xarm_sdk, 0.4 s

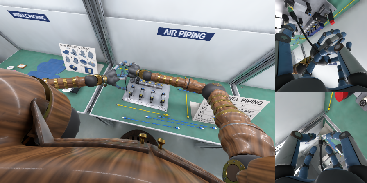R 690 293 214, 45 82 -37, -89 40 -20, 54, tips 0 -37 179, 37 0 179, 0 37 179, -37 0 179. L 576 257 244, 70 -54 -47, 38 83 -40, 0, tips 0 7 164, 115 0 177, -2 -10 164, -116 0 177. Base. Camera 101 20 871, 49 13 -86, 25 -97 0
right.set_servo_cartesian([690.4, 293.2, 213.6, -151.3, 65.2, -87.6])
right.set_gripper_position(237)
right.move_thumb(0.0, -36.9, 179.0)
right.move_index(37.1, -0.3, 179.0)
right.move_middle(0.0, 37.0, 179.0)
right.move_ring(-37.1, -0.3, 179.0)
left.set_servo_cartesian([575.7, 256.8, 244.4, -139.9, 52.0, -171.0])
left.set_gripper_position(0)
left.move_thumb(0.0, 7.2, 163.6)
left.move_index(115.2, 0.0, 176.7)
left.move_middle(-1.7, -10.1, 163.9)
left.move_ring(-115.9, 0.0, 176.7)
base.move(0.0, 0.0, 0.0)

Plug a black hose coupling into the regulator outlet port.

right.set_servo_cartesian([690.6, 294.1, 213.5, -151.3, 65.2, -87.6])
right.set_gripper_position(145)
right.move_thumb(0.0, -24.6, 179.0)
right.move_index(24.9, -0.3, 179.0)
right.move_middle(0.0, 24.8, 179.0)
right.move_ring(-24.8, -0.3, 179.0)
left.set_servo_cartesian([576.0, 257.5, 244.1, -139.8, 52.0, -170.9])
left.move_thumb(0.0, -11.2, 146.0)
left.move_index(115.3, 0.0, 176.6)
left.move_middle(-0.3, 17.8, 137.5)
left.move_ring(-116.2, 0.0, 176.8)
